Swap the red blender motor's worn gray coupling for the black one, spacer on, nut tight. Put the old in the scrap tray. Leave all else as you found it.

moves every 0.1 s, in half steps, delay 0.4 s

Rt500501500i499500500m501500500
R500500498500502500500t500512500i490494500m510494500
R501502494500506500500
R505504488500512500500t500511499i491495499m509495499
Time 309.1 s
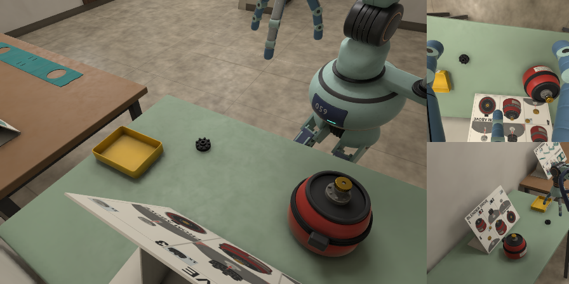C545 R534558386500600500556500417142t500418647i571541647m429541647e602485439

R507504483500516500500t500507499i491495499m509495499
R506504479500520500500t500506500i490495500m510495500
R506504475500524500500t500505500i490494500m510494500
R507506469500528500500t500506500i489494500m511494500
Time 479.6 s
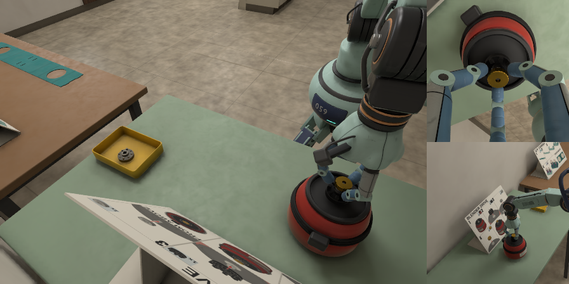C545 R556595317500600500507500600035t500474647i522512647m478513647e587508394

R500500500500470500500
R500500500500458500500
R500500500500444500500
R500500500500430500500
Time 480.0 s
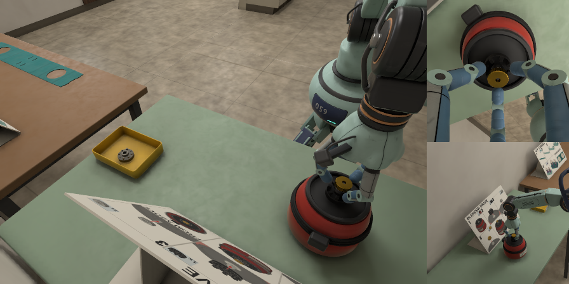C545 R556595317500600500503500600038t500473647i524513647m476514647e587508394

R500500500500416500500
R500500500500404500500
R500500500500398500500
R500500500500396500500
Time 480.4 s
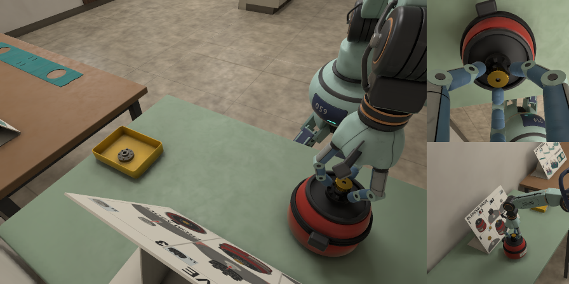C545 R556595317500600500467500594037t500473647i523513647m476514647e587508394

R500500500500394500500
R500500500500394500500
R500500500500396500500
R500500500500394500500
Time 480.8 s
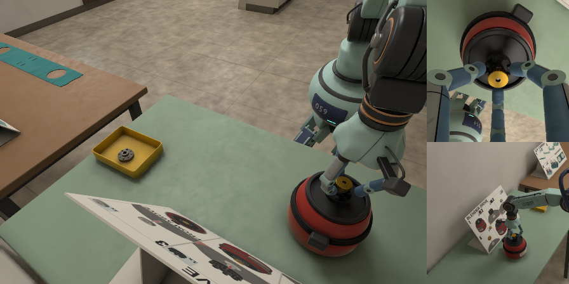C545 R556595317500600500412500548037t500473647i523513647m476514647e587508394

R498500500500394500500
R498500500500394500500
R500500500500392500500
R500500500500394500500
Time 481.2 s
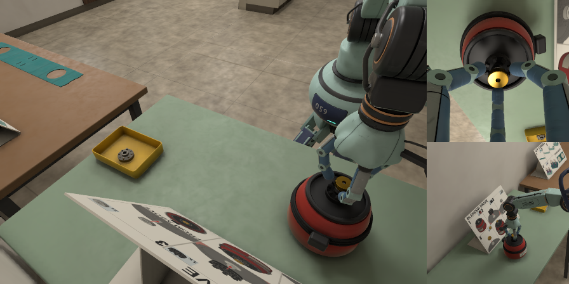C545 R556595317500600500405500470037t500473647i523513647m476514647e587508394

R500500500500396500500
R500500500502394500500
R500500500502392500500
R500500500500394500500
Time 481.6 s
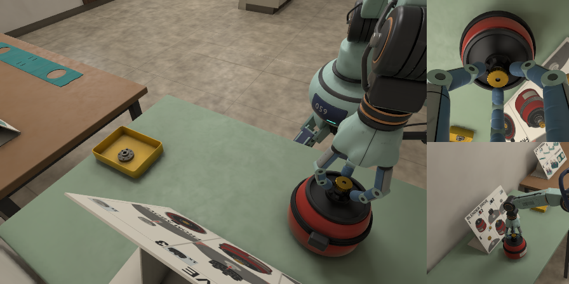C545 R556595317500600500456500410037t500473647i523513647m476514647e587508394

R500500500500394500500
R500500500500394500500
R500500500500396500500
R500500500500396500500
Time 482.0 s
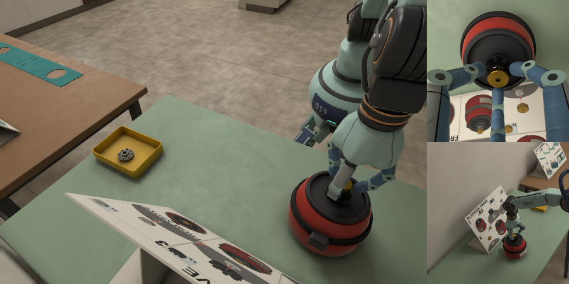C545 R556595317500600500535500406037t500473647i523513647m476514647e587508394

R500500500500394500500
R500500500500394500500
R500500500500400500500
R500500500500410500500
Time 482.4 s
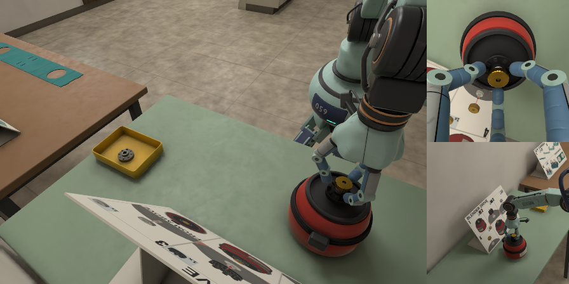C545 R555595317500600500592500460037t500473647i523513647m476514647e587508394

R500500500500424500500
R500500500500436500500
R502500500500452500500
R502500500500464500500
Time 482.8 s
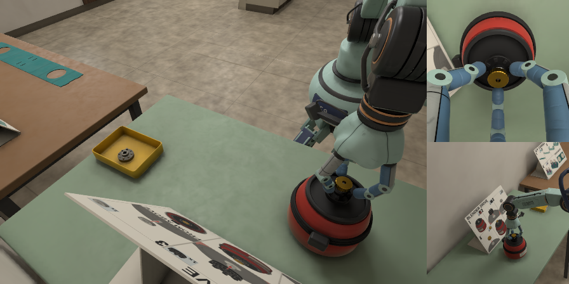C545 R555595317500600500594500535037t500473647i523513647m476514647e587508394

R500500500498478500500
R498500500498490500500
R500500500500498500500
R500500500
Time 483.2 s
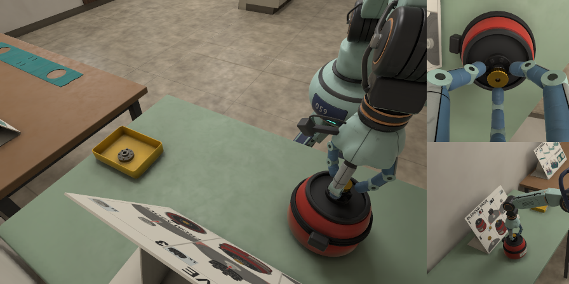C545 R556595317500600500569500572037t500473647i523513647m476514647e587508394

Rt500506500i496497500m505497500
hold
Rt500506500i496497500
Rt500506500i495498500m505497500
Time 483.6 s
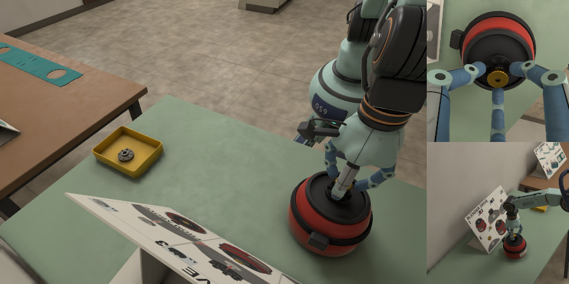C545 R556595317500600500564500577037t500473647i523513647m476514647e587508394

Rt500506500i495498500m505497500
Rt500500499i498499500m502499500
Rt500505497i495497497m506497497
Rt500509495i490494494m511494494
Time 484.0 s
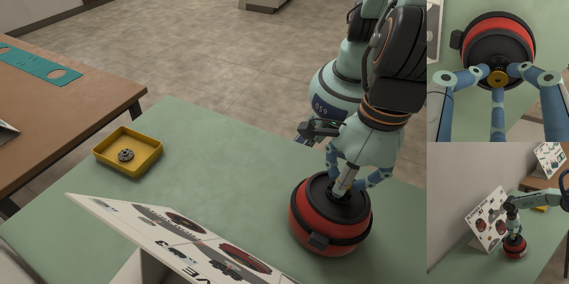C545 R556595317500600500564500577026t500479647i519510647m481511647e587508394

Rt500513494i486492492m514492492
Rt500512495
R500498500500506500500m513492493
R500498500500518500500
R500498500500530500500
R500498500500542500500
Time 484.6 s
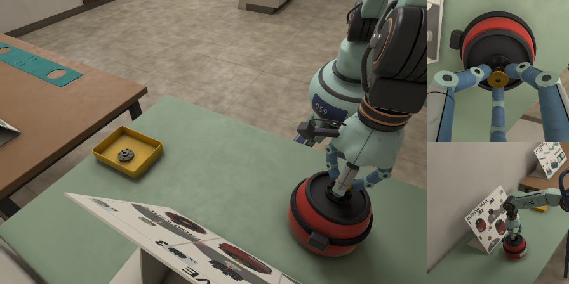C545 R556595317500600500564500577022t500481646i517509646m483510646e587508394

R500498500500556500500
R500500500500570500500
R500500500500582500500
R500500500500596500500
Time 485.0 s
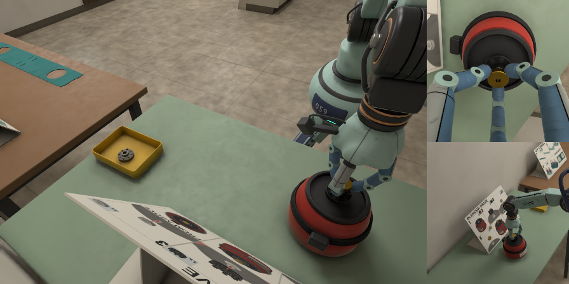C545 R556595317500600500576500565022t500481646i517509646m483510646e587508394

R502500500500604500500i486494493m512491493
R502500500500606500500
R500500500500606500500
R500498500500606500500
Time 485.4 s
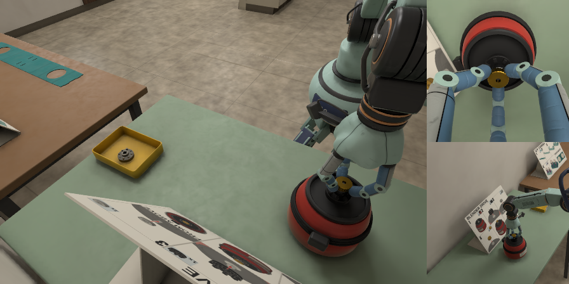C545 R555595317500600500599500514022t500481646i517509646m483510646e587508394

R500498500500606500500
R500498500500608500500
R500498500500606500500
R500500498500608500500
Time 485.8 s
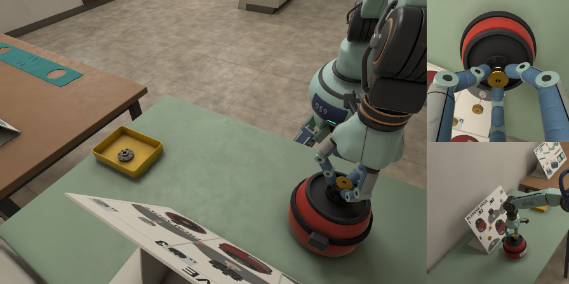C545 R556595317500600500579500439022t500481646i517509646m483510646e587508394

R500500500500608500500
R500498500498606500500
R500500500498606500500
R500500500500606500500
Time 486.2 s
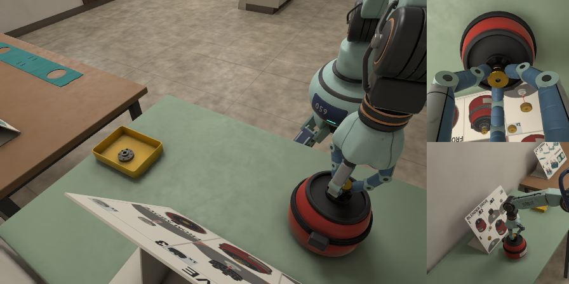C545 R556595317500600500510500401022t500481646i517509646m483510646e587508394

R500500500500606498500
R500500500500606500500
R500498500500606500500
R500500500500604500500
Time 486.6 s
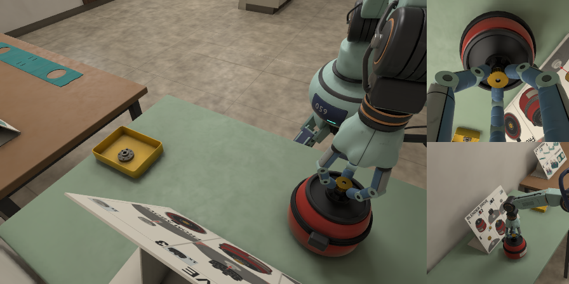C545 R556595317499600500434500425022t500481646i517510646m483509646e587508394

R498500500500606500500i488492494m514492493
R500498500500606500500
R500500500500608500500
R500500500500606500500
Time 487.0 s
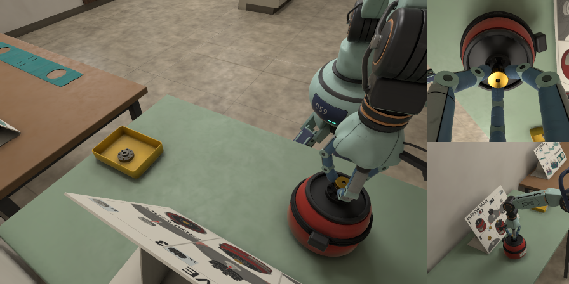C545 R556595317500600500400500505022t500481646i516510646m483509646e587508394

R500500500500600502500
R500500500500590502500
R500500500500576500500
R498500500500562500500
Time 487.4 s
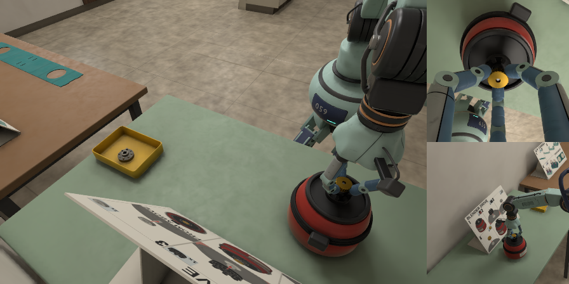C545 R556595317501600500427500569022t500481646i517509646m483510646e587508394

R500500500500548500500
R500500500500536500500
R500500500500524500500
hold
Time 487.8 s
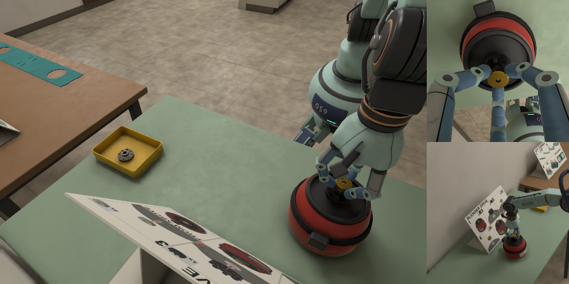C545 R556595317500600500483500599022t500481646i517509646m483510646e587508394

hold
hold
Rt500506498i493497497m507495497
Rt500499500i499500500m501500500
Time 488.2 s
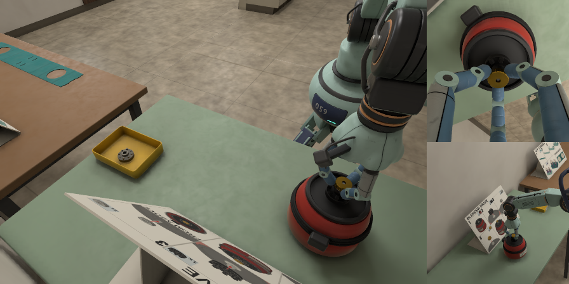C545 R556595317500600500507500600022t500481646i517509646m483510646e587508394

Rt500498500i502501500m498501500
Rt500496500i504502500m496502500
R500500500t500494500i505503500m495503500
Ri505503500m495502500
Ri502502500m497501500
hold
R500500500500494500500
R500500500500484500500
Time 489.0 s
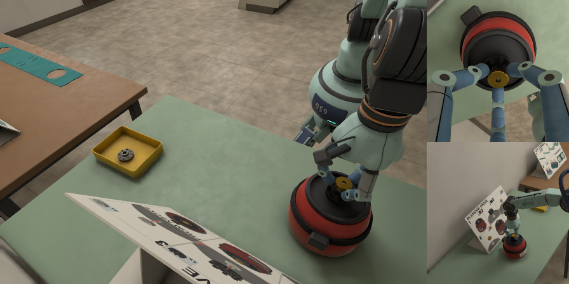C545 R556595317500600500507500600030t500477647i521511646m480512647e587508394

R500500500500472500500
R500500500500460500500
R500500500500448500500
R500500500500436500500
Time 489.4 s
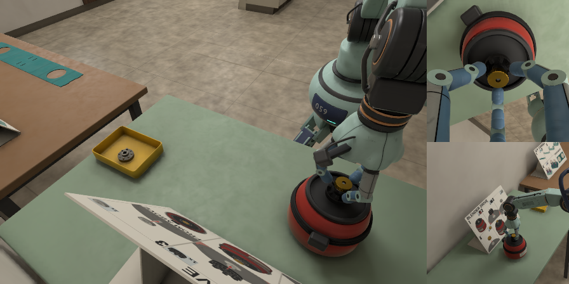C545 R556595317500600500505500600037t500474647i523513646m477513647e587508394

R500500500500422500500
R500500500500410500500
R500500500500402500500
R500500500500398500500
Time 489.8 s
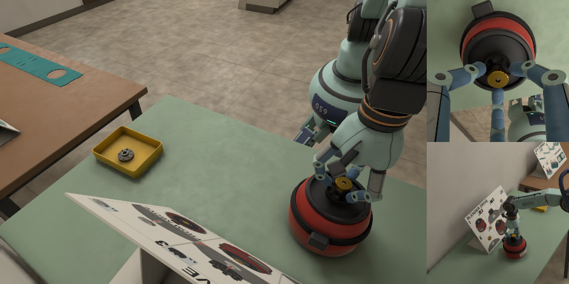C545 R556595317500600500475500597037t500474647i523513646m477513647e587508394

R500500500500402500500
R500500500500402500500
R500500500500400500500
R500500500500400500500
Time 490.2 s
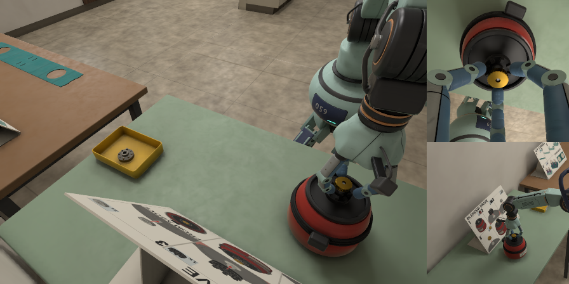C545 R556595317500600500415500553037t500474647i523513646m477513647e587508394

R500500500500400500500
R500500500500400500500
R500500500500400500500
R500500500502400500500
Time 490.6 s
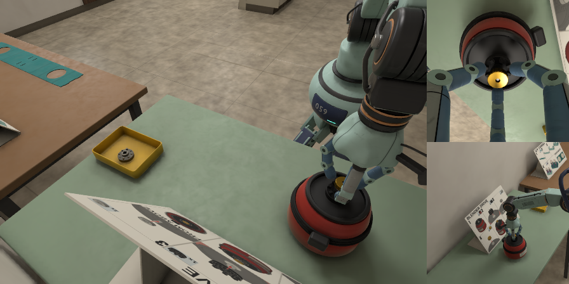C545 R556595317500600500401500489037t500474647i523513646m477513647e587508394

R500500500502400500500
R500500500500400500500
R500500500500400500500
R500500500500402500500
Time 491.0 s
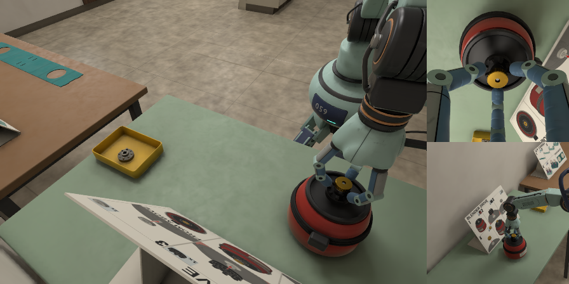C545 R556595317500600499435499424037t500474647i523513646m477513647e587508394

R500500500500406500500
R500500500500416500500
R500500500500428500500
R500500500500440500500
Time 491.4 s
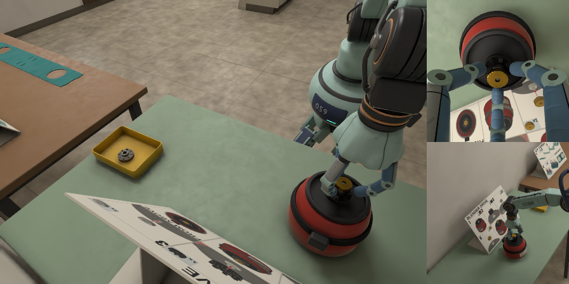C545 R556595317500600500505500400037t500474647i523513646m477513647e587508394

R500500500500454500500
R500500500500466500500
R500500500500480500500
R500500500500492500500
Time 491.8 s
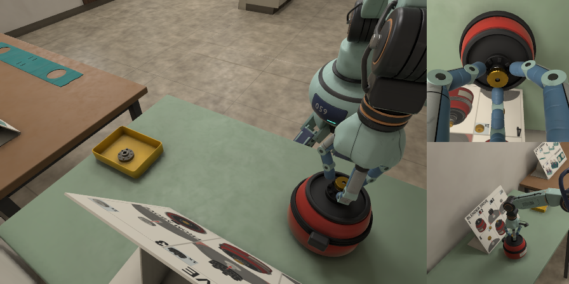C545 R556595317500600500565500424037t500474647i523513646m477513647e587508394

hold
hold
Rt500506500i496498500m505498500
hold
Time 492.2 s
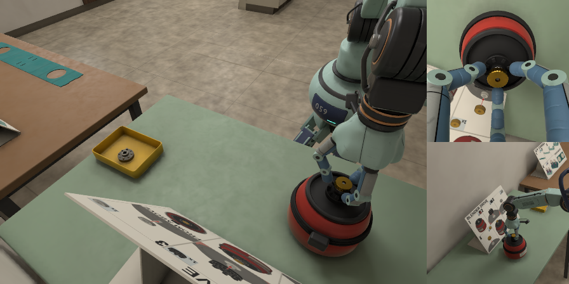C545 R556595317500600500582500443037t500474647i523513646m477513647e587508394

Ri496498500m505498500
Rt500506500i496498500m505497500
Rt500501500i496498500m504497500
Ri496497500m505497500
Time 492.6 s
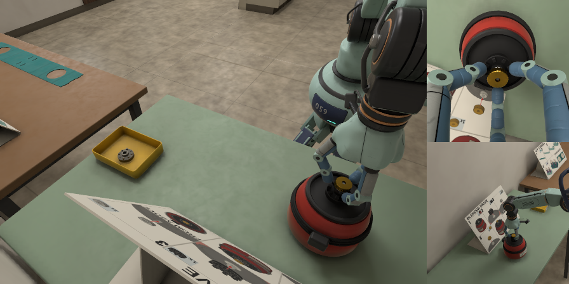C545 R556595317500600500583500444033t500476647i521512647m479512647e587508394

Rt500508497i493495497m508495496
Rt500521490i479488487m522487486
Rt500531482i467481474m533481473
Rt500532479i465480470m535479469
R500498500500504500500t500531480i465480471m535479470
R500498500500512500500t500528483i468482475m532480474
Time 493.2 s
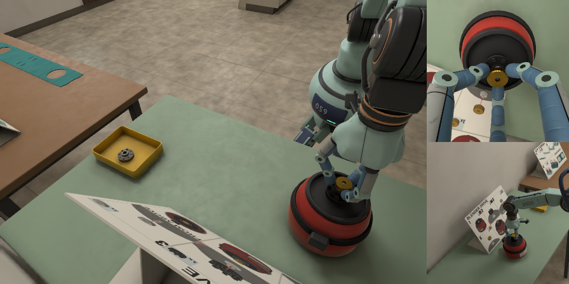C545 R556595317500600500583500444023t500480647i517510647m484510647e587508394

R500498500500524500500t500522488i474485482m526484482
R502498500500534500500i475485483m525484482
R502498500500544500500
R500498500500554500500
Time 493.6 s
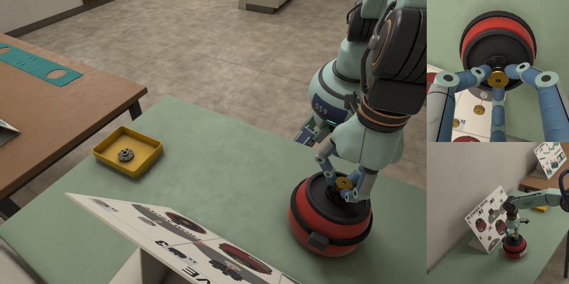C545 R555595317500600500582500443020t500482646i516509646m485510646e587508394

R500498500500564500500t500524487i473484481m527483480
R500498500500574500500
R500500500500580500500
R500500500500580500500t500526484i470483477m530481476
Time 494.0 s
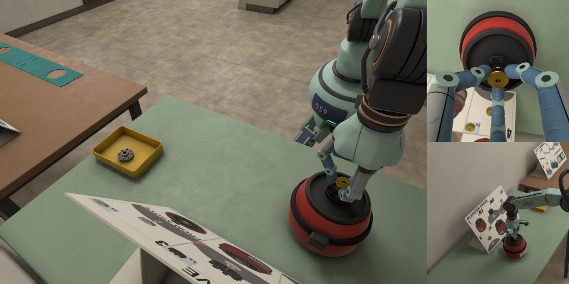C545 R556595317500600500566500425020t500482646i516509646m484510646e587508394

R502498500500582500500t500529482i467481474m533480473
R500498500500582500500t500530481i466480472m534479471
R500498500500582500500
R500498500500580500500
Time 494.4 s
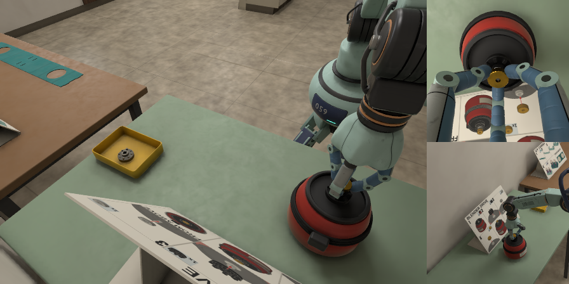C545 R556595317500600500518500402020t500482646i516509646m484509646e587508394

R500498500500578500500
R500498500498570500500
R500498500498558500500
R500498500500548500500
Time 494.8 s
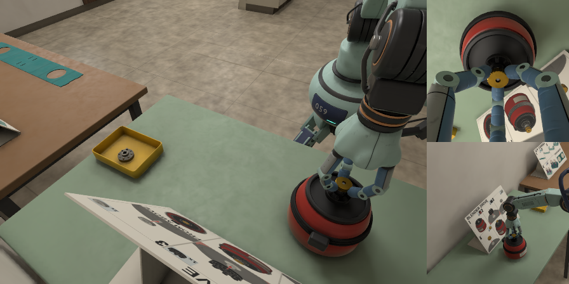C545 R556595317500600500457500410020t500482646i516510646m484509646e587508394

R500498500500538500500
R500498500500528500500
R500498500500518500500
hold
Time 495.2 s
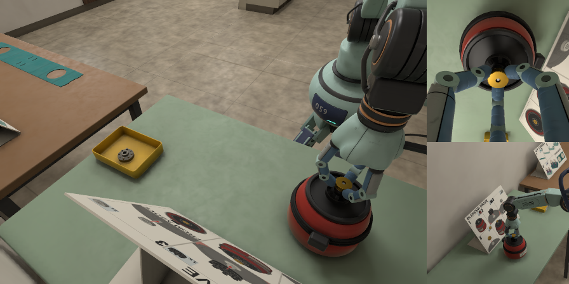C545 R556595317500600500417500444020t500482646i516510646m484509646e587508394

hold
hold
hold
hold
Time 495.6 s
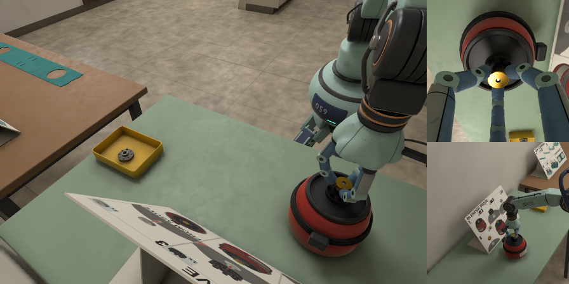C545 R556595317500600500407500464020t500482646i516510646m484509646e587508394

R500496500
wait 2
R500496500500506500500
R500496500500512500500
R500496500500518500500
R500496500500522500500
R500496500500524500500
R500496500500526500500
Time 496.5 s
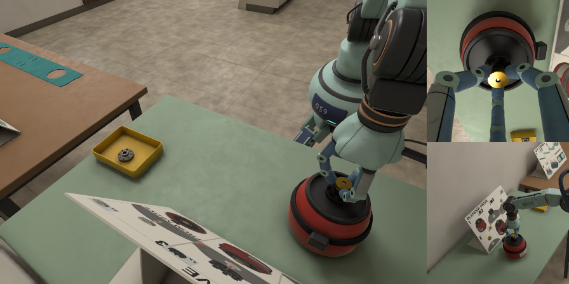C545 R556595317500600500406500466020t500482646i516510646m484509646e587508394

R500496500498526500500
R500496500498524500500
R500496500500520500500
R500498500500514500500
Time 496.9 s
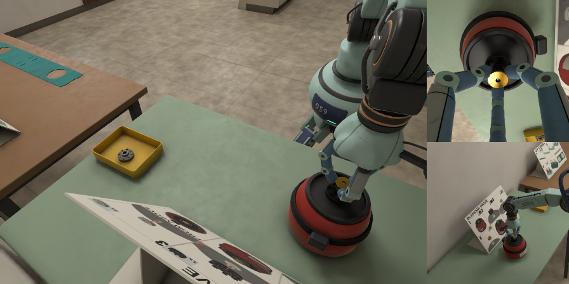C545 R556595317500600501402500480020t500482646i516510646m484509646e587508394

hold
R500496500500502500500
hold
hold
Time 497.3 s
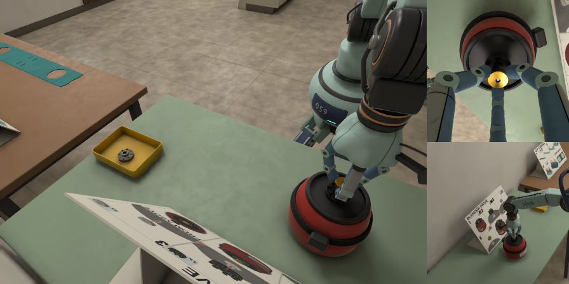C545 R556595317500600500400500498020t500482646i516510646m484509646e587508394

hold
hold
hold
Ri467479472m535480471
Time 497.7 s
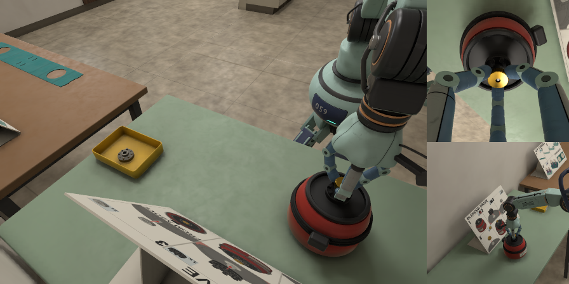C545 R556595317500600500400500501020t500482646i516509646m485509646e587508394

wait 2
R500496500500504500500
R500496500500508500500
R500496500500514500500
R500496500500518500500t500525486i471482479m529482478
R500496500500518500500t500521489i475484483m525484482
R500496500500518500500
R500496498500514500500m525483482
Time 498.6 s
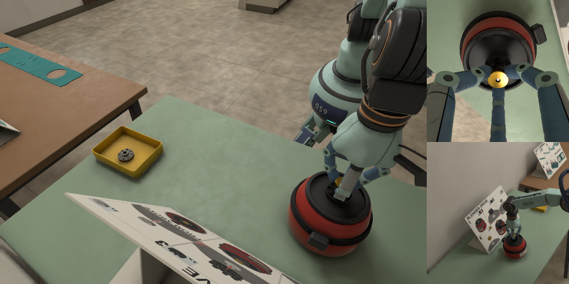C545 R556595317500600500400500507020t500482646i516509646m485510646e587508394

R500498498500510500500
Rt500524487i473484481m527483480
Rt500526484i470483477m530481476
Rt500529482i467481473m533479472
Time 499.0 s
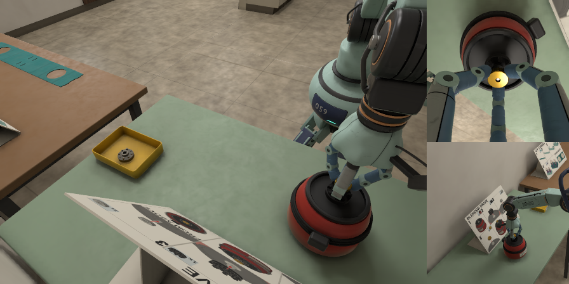C545 R556595317500600500402500519021t500482646i517509646m485510646e587508394

Rt500530481i466480471m534479470
R500496500500502500500
R500496500500506500500i467480472
R500496500500510500500
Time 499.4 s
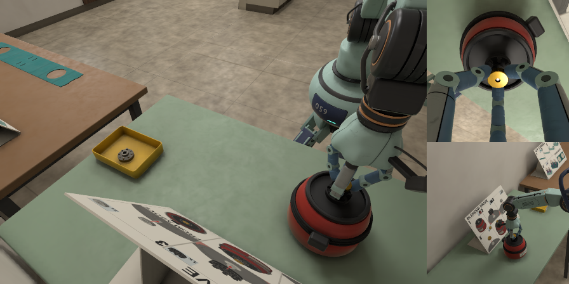C545 R556595317500600500402500522020t500482646i516509646m484509646e587508394

R500496500498516502500
R500496500498520502500
R500496500500522500500
R500498500500524500500
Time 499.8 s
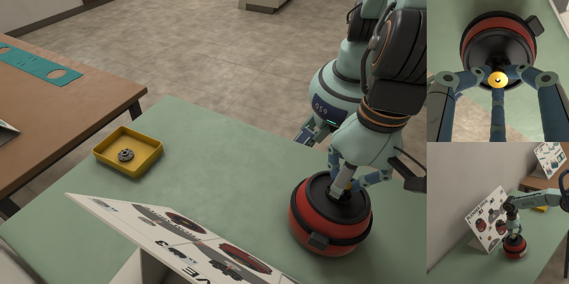C545 R556595317500600501403500525020t500482646i516509646m484509646e587508394

R500498500500524500500t500527484i469481476m531480475
R500496500500522500500t500524486i472483479m528482478
R500496500500518500500t500527484i469482476m531480475
R500498500500512500500t500530482i466480472m534478471
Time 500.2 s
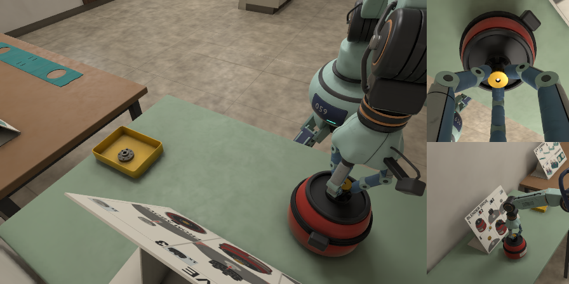C545 R556595317500600500408500539020t500482646i516509646m485509646e587508394

R500498500500506500500
hold
hold
R500496500500506500500
